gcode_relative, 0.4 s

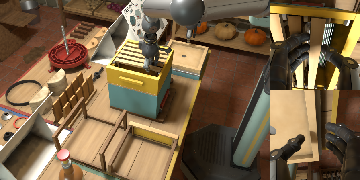R 372 -365 115, -2 -6 -100, -9 -99 6, 41, tips 0 -30 145, 23 29 146, 0 29 147, -23 29 147. L 504 223 294, 1 -7 -100, 8 99 -7, 20, tips 0 20 145, 23 -17 146, 0 -18 146, -23 -18 147. Base. Camera 285 1189 1084, 21 -69 -69, -96 -28 -1

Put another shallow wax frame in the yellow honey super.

T1 G91 G1 X-0.1 Y0.3 Z0.2 A0.0 B0.0 C0.0 S41.9
T2 G91 G1 X0.4 Y0.2 Z5.1 A0.0 B0.0 C0.0 S24.3
T2 M100 (thumb) 0.0 1.7 -0.2
T2 M100 (index) 0.0 -4.2 0.1
T2 M100 (middle) 0.0 -3.1 0.2
T2 M100 (ring) 0.0 -3.2 0.2
